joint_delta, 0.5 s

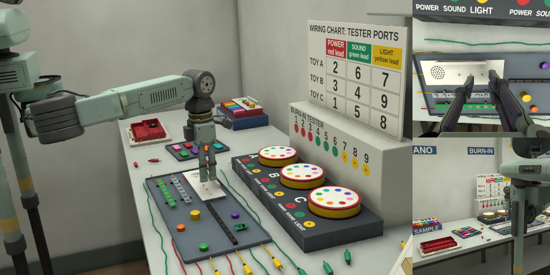R joints 83 101 -86 111 -78 90 25, 638 -205 67, 0 1 -100, 5 -100 -1, 30. Torso joints 618. Base. Camera 420 -1267 522, 20 93 -31, 97 -24 -9

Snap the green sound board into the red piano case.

R524486478294473519262500
